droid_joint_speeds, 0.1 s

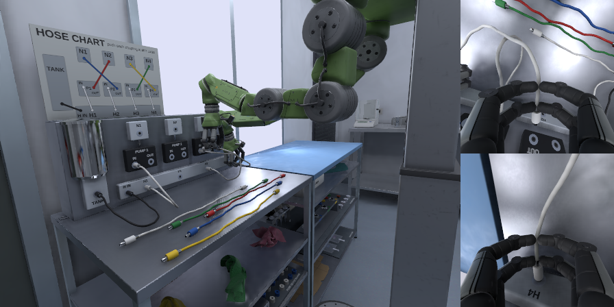R joints -18 44 17 28 122 118 68, 634 -102 888, -2 -33 -94, 1 94 -33, 1, tips 19 -9 131, 18 8 131, -18 10 130, -18 -10 130. L joints -6 1 79 33 61 -148 -3, 551 145 1012, 0 0 -100, -34 94 0, 1, tips 18 10 131, 18 -7 130, -18 -9 131, -18 9 131. Torso joints 754. Base. Camera -96 816 1163, 63 -75 -18, -77 -64 -5

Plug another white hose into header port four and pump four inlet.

[0.02, 0.39, -0.36, -0.18, 0.13, -0.23, 0.15, 1.00, 0.000, 0.000, 0.000, 0.000, 0.000, 0.000, 0.000, 0.000, 0.000, 0.000, 0.000, 0.000, 0.00, 0.00, -0.01, 0.00, 0.00, 0.00, 0.00, 1.00, 0.000, 0.000, 0.000, 0.000, 0.000, 0.000, 0.000, 0.000, 0.000, 0.000, 0.000, 0.000, 0.000, 0.000, 0.000, 0.00]
